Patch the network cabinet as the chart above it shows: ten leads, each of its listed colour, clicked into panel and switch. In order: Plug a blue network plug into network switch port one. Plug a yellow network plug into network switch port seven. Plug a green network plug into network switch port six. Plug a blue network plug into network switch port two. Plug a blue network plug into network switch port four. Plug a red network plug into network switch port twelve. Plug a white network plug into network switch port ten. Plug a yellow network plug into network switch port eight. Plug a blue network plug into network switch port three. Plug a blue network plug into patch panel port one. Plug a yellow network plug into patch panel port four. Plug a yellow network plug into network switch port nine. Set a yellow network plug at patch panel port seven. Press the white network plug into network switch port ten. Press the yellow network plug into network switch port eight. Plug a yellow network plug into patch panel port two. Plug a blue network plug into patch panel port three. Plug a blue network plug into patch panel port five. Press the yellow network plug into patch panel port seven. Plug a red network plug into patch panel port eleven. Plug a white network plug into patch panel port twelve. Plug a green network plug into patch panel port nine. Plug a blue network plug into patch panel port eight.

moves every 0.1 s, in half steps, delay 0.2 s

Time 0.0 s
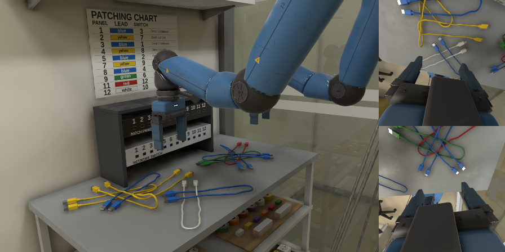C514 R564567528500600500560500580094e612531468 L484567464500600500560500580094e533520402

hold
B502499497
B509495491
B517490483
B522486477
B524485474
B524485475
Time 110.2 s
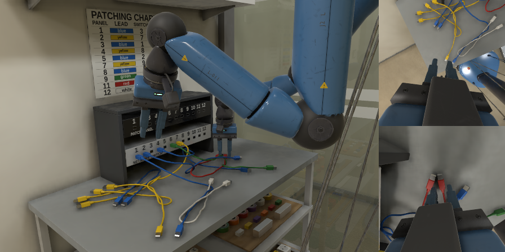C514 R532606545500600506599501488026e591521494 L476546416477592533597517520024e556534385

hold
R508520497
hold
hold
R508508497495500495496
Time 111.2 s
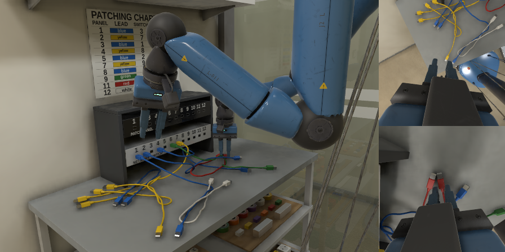C514 R533606543501600505599500488018e592523492 L476546416477592533597517520024e556535385

R501516492
R500516498
R500510502
hold
hold
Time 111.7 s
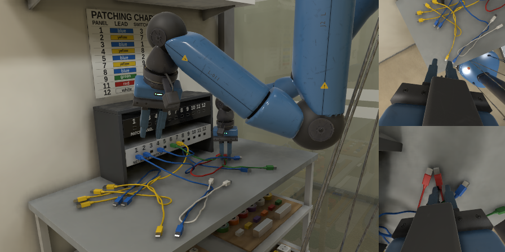C514 R533609541501600505599500488018e592522492 L476546416477592533597517520024e556534385

hold
R500498498500500500482
hold
hold
hold
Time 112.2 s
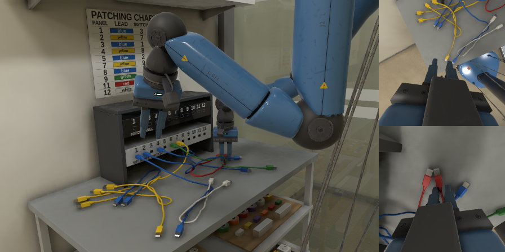C514 R533609541501600505599500488018e592522492 L476546416477592533597517520024e556534385

hold
hold
hold
hold
R514484512500512500500
R529470527500524500500
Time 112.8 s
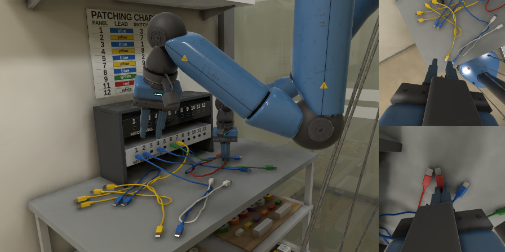C514 R533609541501600505599500488006e592522492 L476546416477592533597517520024e556534385

R545476539500534500500
R554490546500542500500
R557496554500544500500
R559500555500544500500
R559506553502544498500
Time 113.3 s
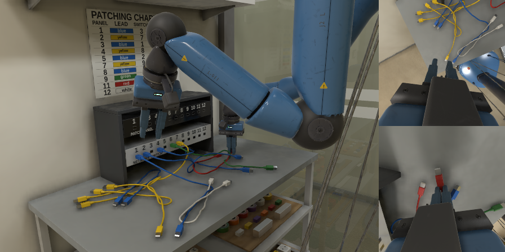C514 R543604550502600504591500460006e598524494 L476546416477592533597517520024e556534385

R554516548502540498500
R539522538502530500500
R523522523502518500500
R511514511502508500500
R504504503500502500500
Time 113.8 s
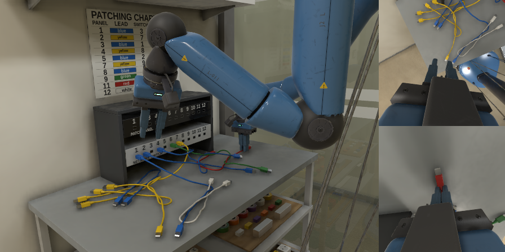C514 R557608563504600504572500430006e600522501 L476546416477592533597517520024e556534385

hold
R500500498
hold
hold
R500500500500500500518
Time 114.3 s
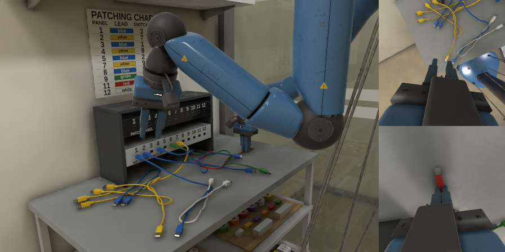C514 R557609563504600504570500429006e600522501 L476546416477592533597517520024e556534385

hold
hold
hold
hold
hold
R500496500
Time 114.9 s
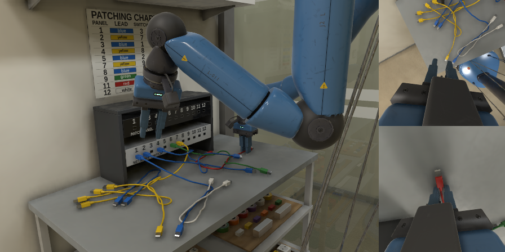C514 R557609563504600504570500429024e600522501 L476546416477592533597517520024e556534385

R498476498
R491456495502494500500
R471458489507474495500
R449468482513452488500
R441478481517442488500
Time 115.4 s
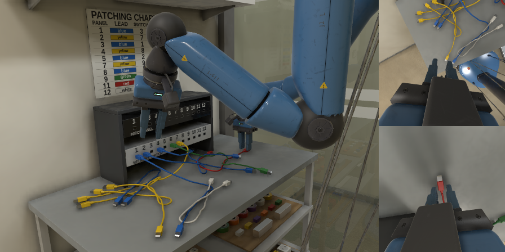C514 R556603563504600505573501432024e600523498 L476546416477592533597517520024e556534385

R442486483519442490500
R448490482521442493500
R450490484522440495500
R452492484520440498500
R450492484520440502500
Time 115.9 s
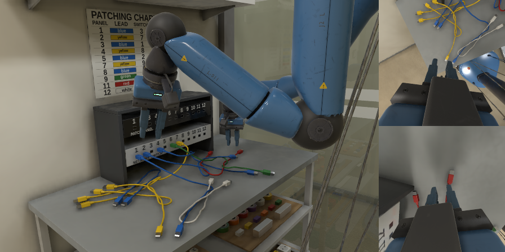C514 R540598558505596526598500481024e597525490 L476546416477592533597517520024e556534385

R450496484521442504500
R448496484521442506500
R444496485521440508500
R442496485519440510500
R438504487518444512500
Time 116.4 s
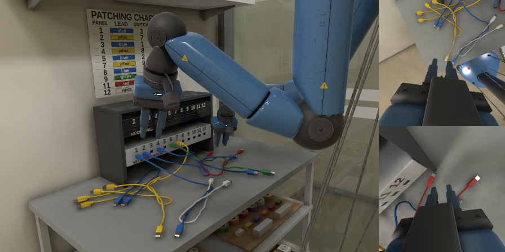C514 R526596553483589542592500538024e600528483 L476546416477592533597517520024e556534385

R433512494514450512500
R446528506507468509500
R464540518
R476542521
R486534516
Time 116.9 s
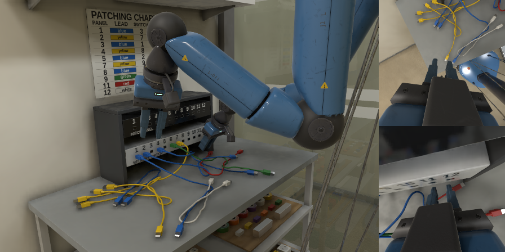C514 R510601552458581540569500573024e595525486 L476546416477592533597517520024e556534385

R502524502493500493500
R519512488488500487500
R532504478486500484500
R541504471484500482500
R541502469484500484500
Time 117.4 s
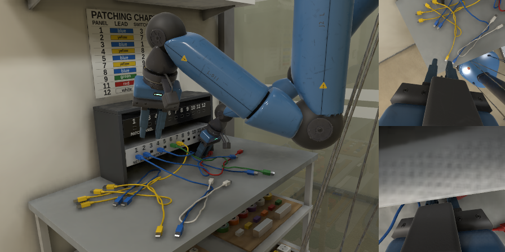C514 R509607553462586535569500573024e590522490 L476546416477592533597517520024e556534385

R539496469486500488500
R531474474493500493500
R522452481
R514448486
R511458489
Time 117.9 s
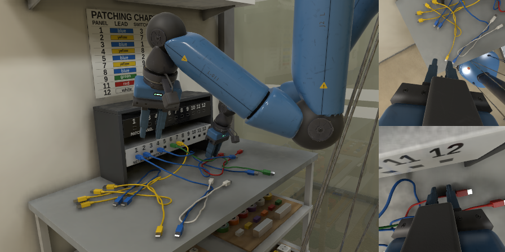C514 R519604545473593526568500573024e599527485 L476546416477592533597517520024e556534385

R505476493
hold
hold
hold
hold
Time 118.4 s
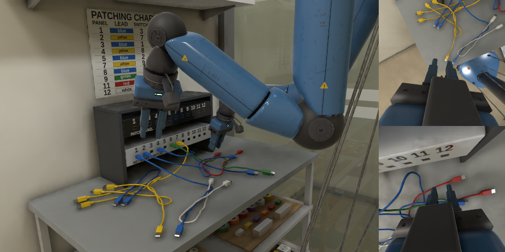C514 R521596543473593526568500573024e602529482 L476546416477592533597517520024e556534385

hold
R504492500500516500500
R504484500500534500500
R504482500502550502500
R504482503502560502500
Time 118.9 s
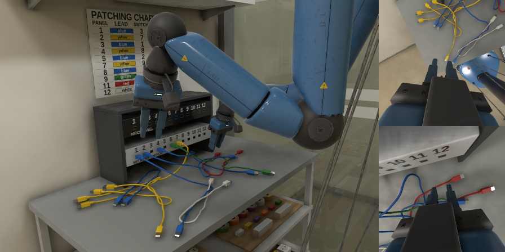C514 R522594543477593530580500560024e601529482 L476546416477592533597517520024e556534385

R505484507502564500500
R503486510502566500500
R503490510502566500500
R503494512504564500500
R504500514504562500500
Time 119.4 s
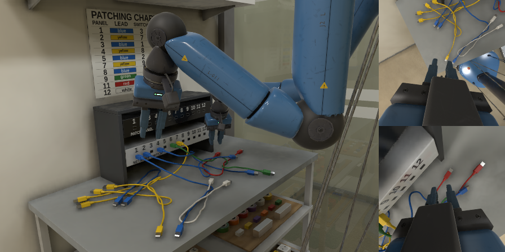C514 R523591545497592540600500507024e593526483 L476546416477592533597517520024e556534385

R504508516502556500500
R506522517500534500500
R508532517500512500500
R505522509
R502506502500500502500
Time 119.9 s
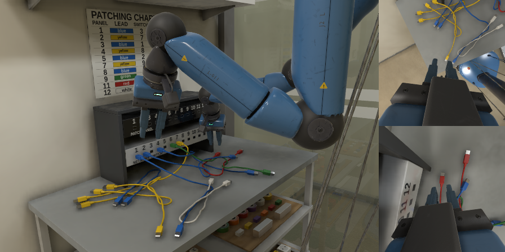C514 R524595550514591539595499468024e583519489 L476546416477592533597517520024e556534385

hold
hold
hold
hold
R498500502
hold
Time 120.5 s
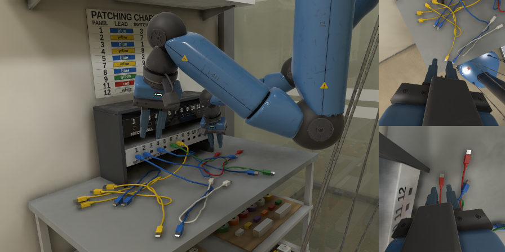C514 R525596550513591539595500468024e583519489 L476546416477592533597517520024e556534385

hold
hold
R503516506500502500507
R505534511
R506538515
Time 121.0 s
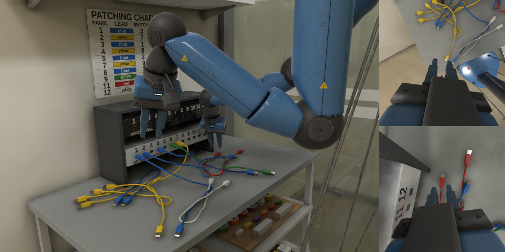C514 R524597551513591539595500468024e582518490 L476546416477592533597517520024e556534385

R504536516502502500500
R503532512
R503524510500500500500
hold
hold
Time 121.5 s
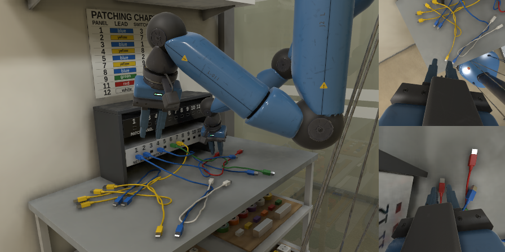C514 R526607554514591540594500466031e575510496 L476546416477592533597517520024e556534385

R502500498
hold
hold
hold
R500500500500500500469
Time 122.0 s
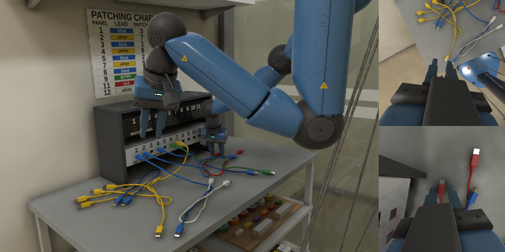C514 R526608555514591540594500467031e574510496 L476546416477592533597517520024e556534385

hold
hold
hold
hold
hold
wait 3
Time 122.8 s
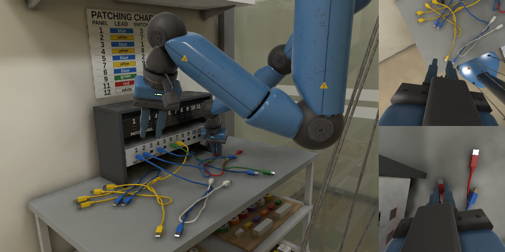C514 R526608555514591540594500467014e574510496 L476546416477592533597517520024e556534385

hold
R500478500
R500456500
R500450498500484500500
R497448494500460500500
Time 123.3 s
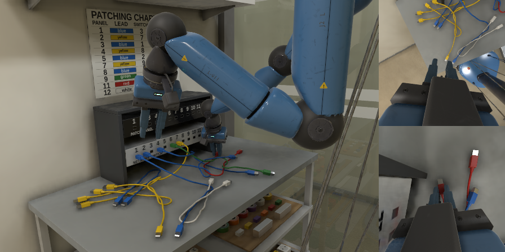C514 R526604555514591540594500467014e579515494 L476546416477592533597517520024e556534385

R497452490500446500500
R497458488500440500500
R495462491500438500500
R493466491502436500500
R493466491502436500500
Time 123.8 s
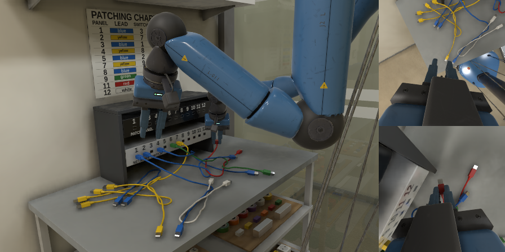C514 R525591552496591541600500509014e595526485 L476546416477592533597517520024e556534385

R495464491500438500500
R491468489500442500500
R485478492500446500500
R484496498500462500500
R485518508500484500500
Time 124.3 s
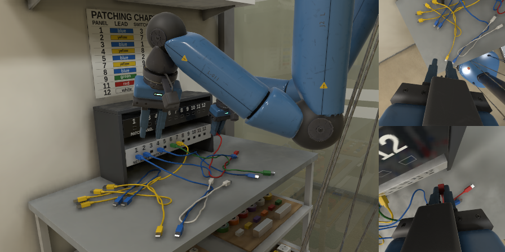C514 R523582550473591533578500563014e602529483 L476546416477592533597517520024e556534385

R489524509
R497512504
hold
hold
hold
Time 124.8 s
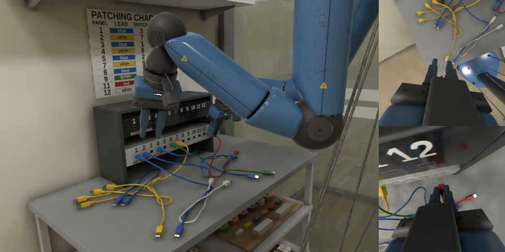C514 R520586551470591529570500572014e601528484 L476546416477592533597517520024e556534385

hold
R493498505498498498500
R487498512
R486498514500498498500
R485500512
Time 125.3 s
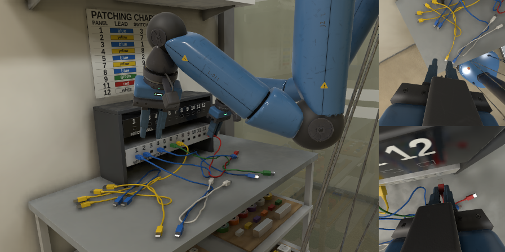C514 R519585552470591528569500572014e599527486 L476546416477592533597517520024e556534385

R487500512500500500500
R485500512
R484500514
R482500516
R484500516
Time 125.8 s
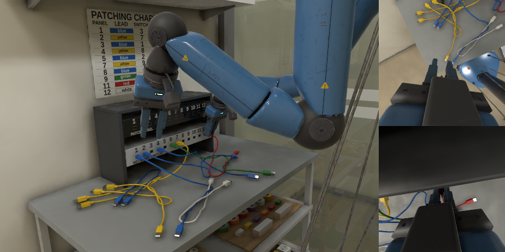C514 R516585554471592528569500573014e595525489 L477546416477592533597517520024e556534385

hold
R495500505
R500500500
R502500498
hold
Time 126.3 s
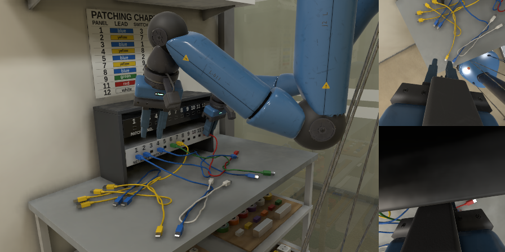C514 R516585555471591528569500573014e595525489 L476546416477592533597517520024e556534385

hold
R500500500500500500514
R500500500500500500510
hold
hold
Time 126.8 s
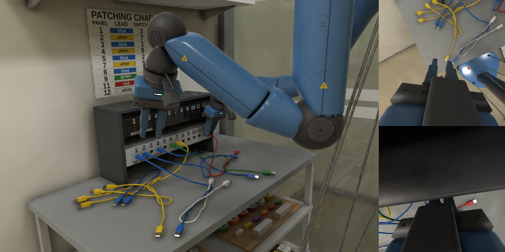C514 R516585555470591528569500573014e596525489 L476546416477592533597517520024e556534385

hold
hold
R502496498
R507478491
R511462476500504500500
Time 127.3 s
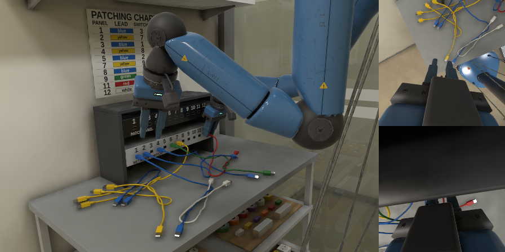C514 R516585555470591528569500573024e596525488 L476546416477592533597517520024e556534385

R509470442498516498500
R503488409498528498500
R499504391498538498500
R497514388498546498500
R493516388498552498500
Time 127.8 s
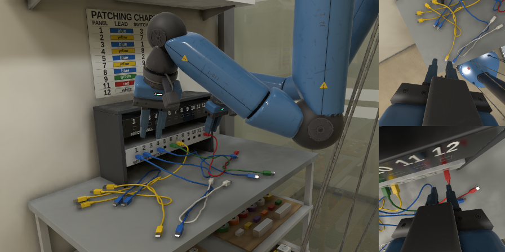C514 R518579539476592532579500561024e601529478 L476546416477592533597517520024e556534385

R489516389496554498500
R491518388496554498500
R492520386496554500500
R491520388496552500500
R491522394496548500500
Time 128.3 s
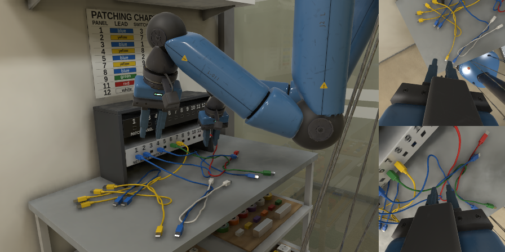C514 R515584508495593537599500515024e596529469 L476546416477592533597517520024e556534385

R493526404496540500500
R495534422496530500500
R497536460498518500500
R502534496
R503522506
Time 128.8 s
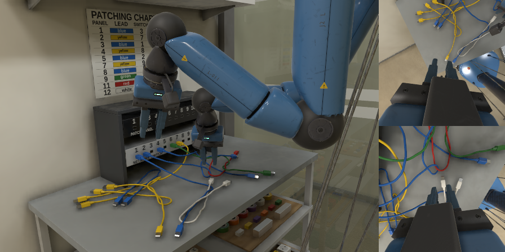C514 R513593482508593535597500477024e588525463 L476546416477592533597517520024e556534385

hold
hold
hold
R500516504
R501534510498498500500
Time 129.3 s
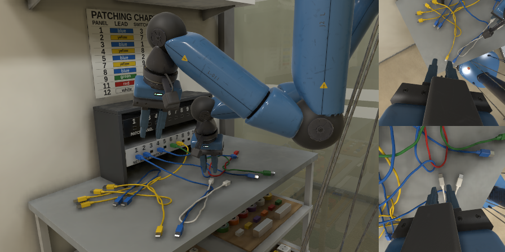C514 R514596483508594534597500477024e587525463 L476546416477592533597517520024e556534385

R501538512
R501534512
R503530510
R503524508
R500512504
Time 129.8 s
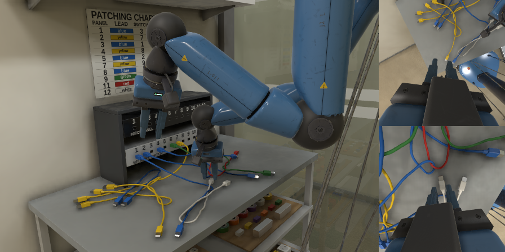C514 R514604486508594534597500477024e585524464 L476546416477592533597517520024e556534385

R500502502
hold
hold
R500500500500500500476
hold
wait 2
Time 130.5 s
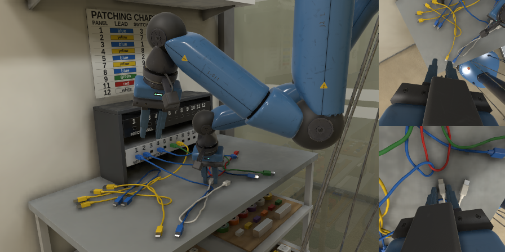C514 R514607487508594534597500478024e584524465 L476546416477592533597517520024e556534385

hold
hold
hold
hold
R498472498
R496442502500496500500
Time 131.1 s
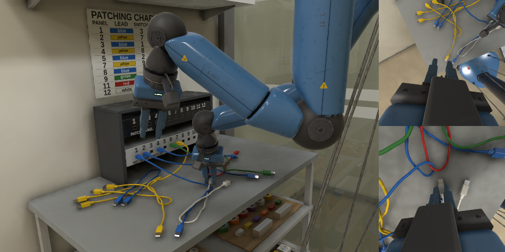C514 R514607487508594534597500478013e584524465 L476546416477592533597517520024e556534385

R498418518502480500500
R499406538502462500500
R500416566502450500500
R497434593504442500500 L502500500498500500500
R495456607506438499500
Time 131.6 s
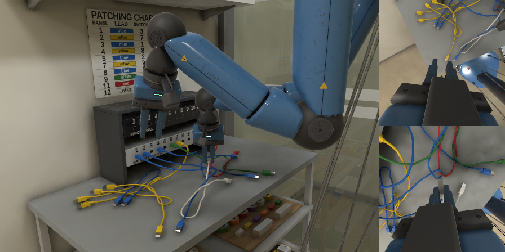C514 R513586495498594535600501503013e594528467 L476546416477592533597517520024e556534385

R491472612506436499500
R493486614504438502500
R495496613502440502500
R495508607504448502500
R491518594504462502500
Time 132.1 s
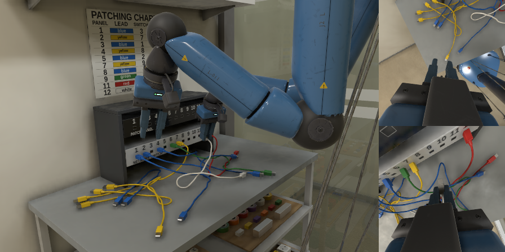C514 R511579528476592530578500563013e598529476 L476546416477592532597517519024e556534385

R487528560502480502500
R487532526
R493520505500498500500
hold
hold
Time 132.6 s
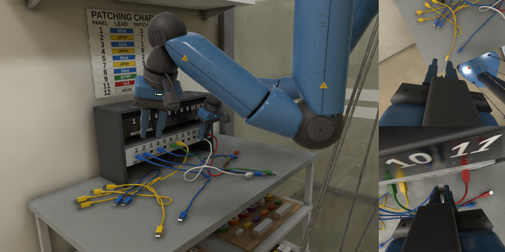C514 R509586540471592527569500573013e595526483 L476546416477592532597517519024e556534385

hold
hold
hold
R495498505
R489496507
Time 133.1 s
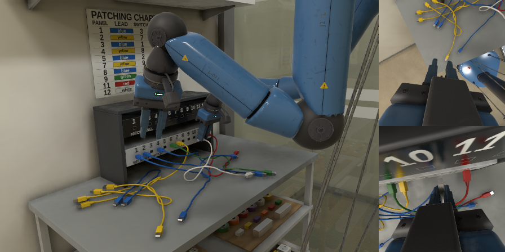C514 R509585540471592527569500573013e595526483 L476546416477592532597517519024e556534385

R487498510
R489500509
R487498512
R486500514
R484500514 L498500502
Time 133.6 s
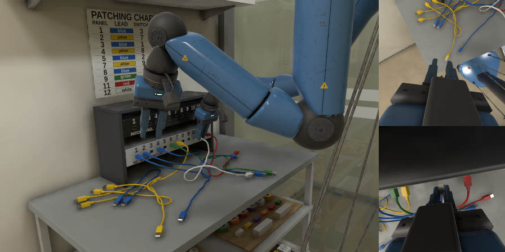C514 R506585542471592527569500573013e591524485 L476546416477592532597517519024e556534385

R482500514
R484500514
R489500509
R495500505
R500500498
